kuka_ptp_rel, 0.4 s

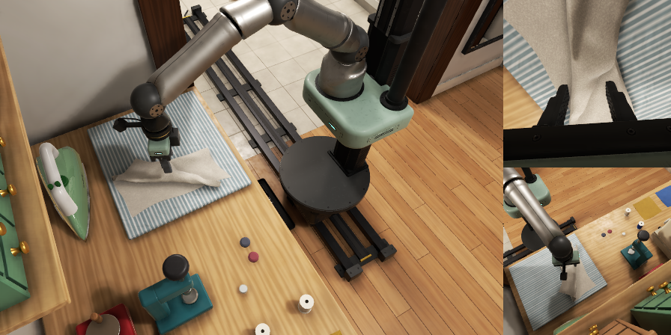R joints -6 44 3 68 -2 68 32, 674 83 94, 0 0 -100, -40 -91 0, 46. Torso joints 403. Camera 754 709 916, -26 -50 -82, -88 48 -1

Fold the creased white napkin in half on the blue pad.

PTP_REL {A1 4.06, A2 7.24, A3 -2.28, A4 -11.38, A5 1.43, A6 3.92, A7 1.97}
